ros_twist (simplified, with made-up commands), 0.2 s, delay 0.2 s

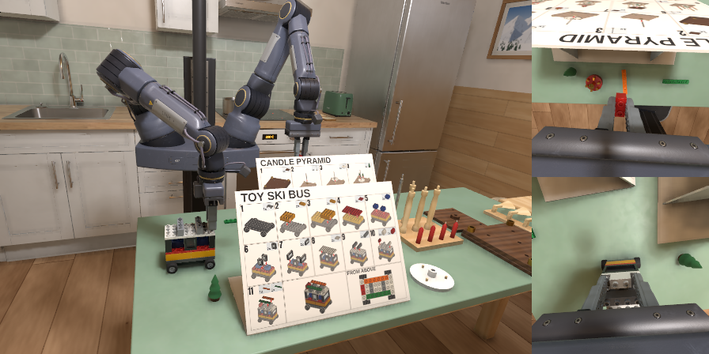R 538 34 883, 0 0 -100, 100 10 0, 41. L 310 340 1000, 1 0 -100, 10 -100 0, 14. Base. Camera 1311 12 1298, -92 20 -34, 18 98 6

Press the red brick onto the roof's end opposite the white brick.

right_twist: {linear: {x: -0.174, y: -0.069, z: 0.070}, angular: {x: 0.04, y: -0.01, z: 0.06}}
right_gripper: {position: 0.041}
left_twist: {linear: {x: 0.096, y: -0.174, z: 0.136}, angular: {x: -0.01, y: 0.01, z: -0.04}}
left_gripper: {position: 0.000}
cmd_vel: {linear: {x: 0.000, y: 0.000}, angular: {z: 0.00}}
